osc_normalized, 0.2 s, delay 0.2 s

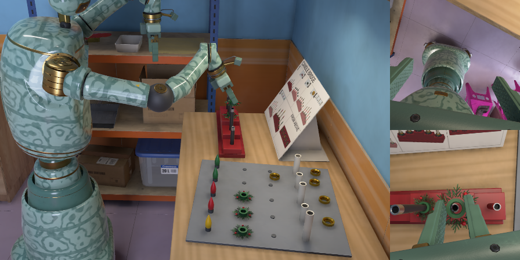R 699 -124 198, 50 -2 -87, -4 -100 0, 26. L 412 -3 353, 0 0 -100, 0 -100 0, 110. Base. Camera 248 -1561 849, 18 87 -47, 98 -20 1

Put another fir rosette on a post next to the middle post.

[0.000, 0.000, 0.000, 0.000, 0.000, 0.000, 0.64, 0.000, 0.000, 0.000, 0.000, 0.000, 0.000, -1.00, 0.000, 0.000, 0.000]
